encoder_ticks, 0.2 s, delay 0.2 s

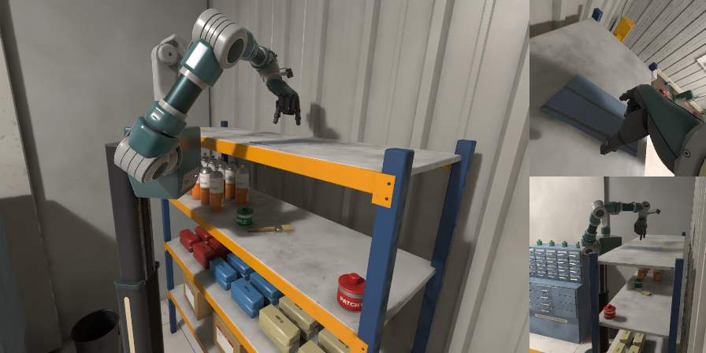R joints 146 -2 -100 82 115 -109 119, 412 117 1471, 0 0 -100, 71 -71 0, 67, tips 15 -9 124, 15 102 125, 6 43 74, -10 40 66, -22 39 59. Torso joints 873. Camera 427 -751 1490, -9 97 -24, 99 10 3
3710,2022,916,2983,3355,809,3402,67,15,-9,124,15,102,125,6,43,74,-10,40,66,-22,39,59,873

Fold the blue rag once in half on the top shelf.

3692,2029,921,3009,3342,816,3423,58,15,-3,124,15,95,125,6,44,74,-10,40,65,-21,39,59,873
